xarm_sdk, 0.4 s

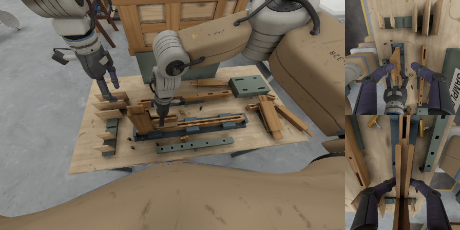R 343 16 147, 0 17 -99, -100 0 0, 21, tips 0 -19 145, 0 19 145. L 378 146 312, 0 2 -100, 100 -1 0, 37, tips 0 27 146, 0 -26 146. Base. Camera 103 -8 609, 48 -7 -88, -13 -99 0
right.set_servo_cartesian([343.1, 15.7, 147.4, 179.9, 9.5, -90.0])
right.set_gripper_position(143)
right.move_thumb(0.0, -18.7, 144.6)
right.move_index(0.0, 19.1, 145.3)
left.set_servo_cartesian([378.1, 146.2, 311.7, 180.0, -1.1, 89.4])
left.set_gripper_position(247)
left.move_thumb(0.0, 27.0, 145.6)
left.move_index(0.0, -26.3, 146.5)
base.move(0.0, 0.0, 0.0)

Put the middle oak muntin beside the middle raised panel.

right.set_servo_cartesian([344.2, 16.0, 146.4, 180.0, 9.5, -90.0])
right.set_gripper_position(148)
right.move_thumb(0.0, -20.9, 144.6)
right.move_index(0.0, 21.2, 145.3)
left.set_servo_cartesian([377.9, 146.2, 311.8, 179.9, -1.2, 89.4])
left.set_gripper_position(246)
left.move_thumb(0.0, 26.9, 145.5)
left.move_index(0.0, -26.1, 146.5)
base.move(0.1, 0.2, 0.0)
